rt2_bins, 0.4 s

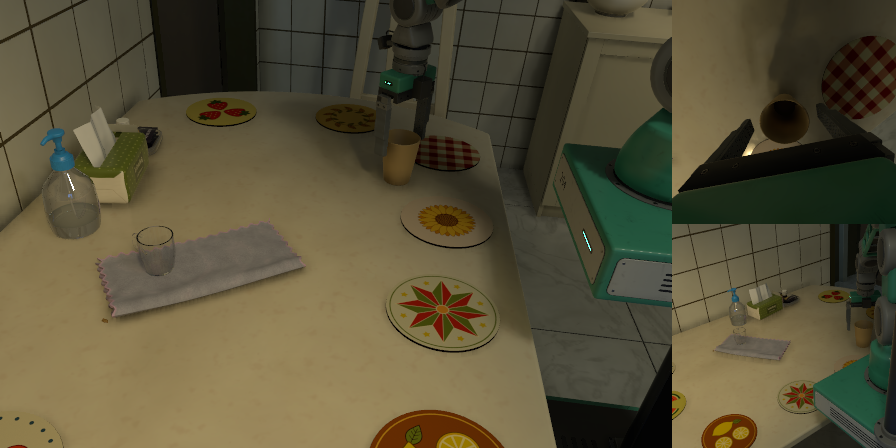R 433 -290 849, 0 1 -100, -61 -79 0, 108. Camera 454 792 1357, 7 -83 -55, -99 -12 5

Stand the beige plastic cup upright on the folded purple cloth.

0 128 128 106 128 128 128 6
